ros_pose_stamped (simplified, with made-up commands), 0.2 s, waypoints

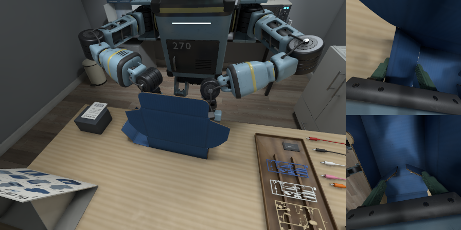R 486 -88 84, 1 0 -100, 100 1 1, 89. L 505 111 47, 38 -2 -93, -5 -100 0, 63. Base. Camera 942 124 602, -69 -21 -70, -23 97 -7
right_pose: {position: {x: 0.4857, y: -0.0880, z: 0.0837}, orientation: {x: 0.703, y: 0.711, z: 0.005, w: 0.001}}
right_gripper: {position: 0.0890}
left_pose: {position: {x: 0.5054, y: 0.1112, z: 0.0465}, orientation: {x: 0.981, y: -0.024, z: 0.192, w: 0.006}}
left_gripper: {position: 0.0626}
base: {forward: 0.0000, left: 0.0000, turn_left: 0.000}

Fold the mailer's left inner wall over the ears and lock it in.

right_pose: {position: {x: 0.4843, y: -0.0900, z: 0.0733}, orientation: {x: 0.703, y: 0.711, z: 0.001, w: 0.001}}
right_gripper: {position: 0.0896}
left_pose: {position: {x: 0.5064, y: 0.1115, z: 0.0449}, orientation: {x: 0.981, y: -0.024, z: 0.191, w: 0.007}}
left_gripper: {position: 0.0624}
base: {forward: 0.0000, left: 0.0001, turn_left: 0.000}
